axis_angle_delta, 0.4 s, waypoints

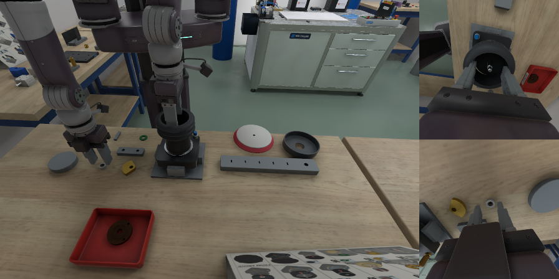R 371 -267 38, 0 1 -100, -35 -94 -1, 37. L 409 -28 178, 0 0 -100, 94 -35 0, 56. Base. Camera 851 -71 499, -69 23 -68, 30 95 2

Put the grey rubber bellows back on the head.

right position: 0.0 -0.1 0.1
left position: 0.0 0.1 -1.1; rotation: 0.13 0.99 -0.06 0.1; gripper: 6.4
base: 0.0 0.0 0.0
